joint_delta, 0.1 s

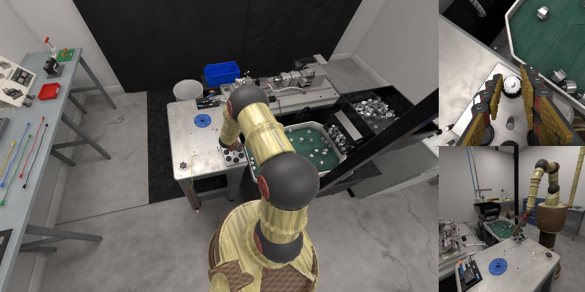R joints 3 23 59 83 -99 26 -29, 575 -148 62, 28 -45 -85, -85 -53 0, 26. Torso joints 409. Base. Camera 45 169 1036, 50 -17 -85, -32 -95 0

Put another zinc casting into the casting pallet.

R499502509494484503518510 T499 B500500500
